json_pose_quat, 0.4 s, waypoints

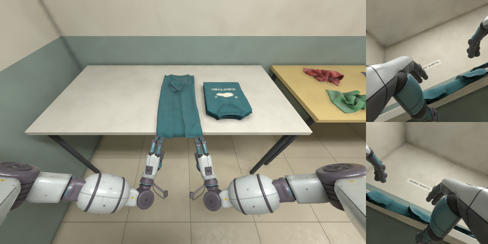R 577 -77 790, 94 21 -28, 29 0 96, 89, tips 21 3 153, 30 113 154, 6 113 154. L 584 119 787, 94 -21 -26, -27 0 -96, 89, tips 21 -3 153, 30 -113 155, 6 -113 155. Base. Head 0 49. Camera 190 0 1448, 66 0 -75, 0 -100 0
{"right": {"position": [0.577, -0.077, 0.790], "rotation": [0.361, 0.520, 0.608, 0.479], "gripper": 0.089, "thumb": [0.021, 0.003, 0.153], "index": [0.030, 0.113, 0.154], "middle": [0.006, 0.113, 0.154]}, "left": {"position": [0.584, 0.119, 0.787], "rotation": [0.365, -0.516, 0.604, -0.486], "gripper": 0.089, "thumb": [0.021, -0.003, 0.153], "index": [0.030, -0.113, 0.155], "middle": [0.006, -0.113, 0.155]}, "base": [0.000, 0.000, 0.000], "head": [0.001, 0.851]}

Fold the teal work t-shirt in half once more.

{"right": {"position": [0.657, -0.078, 0.785], "rotation": [0.365, 0.518, 0.607, 0.480], "gripper": 0.090, "thumb": [0.021, 0.002, 0.153], "index": [0.029, 0.113, 0.154]}, "left": {"position": [0.657, 0.118, 0.786], "rotation": [0.365, -0.515, 0.603, -0.487], "thumb": [0.021, -0.004, 0.153]}, "head": [-0.001, 0.851]}
